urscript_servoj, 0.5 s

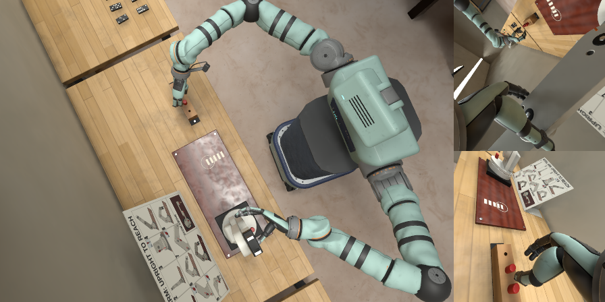R joints 75 76 -47 84 125 -75 -5, 618 -306 907, 0 0 -100, 66 75 0, 33, tips 13 16 105, 18 62 106, 3 62 105. L joints -9 130 31 130 -4 -36 57, 566 201 1114, 99 15 0, -15 99 0, 81, tips 13 11 103, 18 -89 104, 3 -89 105. Torso joints 141. Base. Camera 591 94 2055, -5 -14 -99, -94 34 0
servoj([1.3023, 1.3248, -0.8228, 1.4654, 2.1815, -1.3157, -0.0928]) # right
rq_move(150) # right
set_thumb([0.013, 0.016, 0.105]) # right
set_index([0.018, 0.062, 0.106]) # right
set_middle([0.003, 0.062, 0.105]) # right
servoj([-0.1588, 2.2713, 0.5413, 2.2636, -0.0685, -0.6321, 0.9940]) # left
rq_move(0) # left
set_thumb([0.013, 0.011, 0.103]) # left
set_index([0.018, -0.089, 0.104]) # left
set_middle([0.003, -0.089, 0.105]) # left
set_torso([0.141])
set_base([0.000, 0.000, 0.0000])

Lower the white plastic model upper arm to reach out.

servoj([1.3199, 1.3304, -0.8520, 1.4698, 2.1860, -1.2987, -0.0954]) # right
servoj([-0.1572, 2.2656, 0.5384, 2.2618, -0.0733, -0.6253, 0.9908]) # left
set_base([0.000, 0.000, -0.0002])
